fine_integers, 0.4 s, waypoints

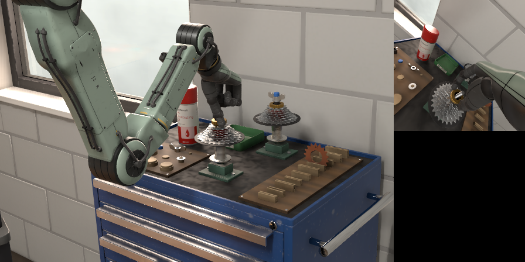R 547 258 150, 0 0 -100, 87 50 0, 7, tips 0 38 149, 39 74 150, 8 54 83, -14 51 75. Base. Camera -190 -1109 656, 42 85 -33, 89 -46 -5
54672,25771,15032,15691,27198,73,745,-36,3768,14879,3882,7417,14970,819,5428,8348,-1375,5086,7488,0,0,0

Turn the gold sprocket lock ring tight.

54713,25791,14971,15503,27289,57,551,1710,3889,14719,2576,7325,14803,817,5427,8315,-1375,5127,7371,-4,-1,0
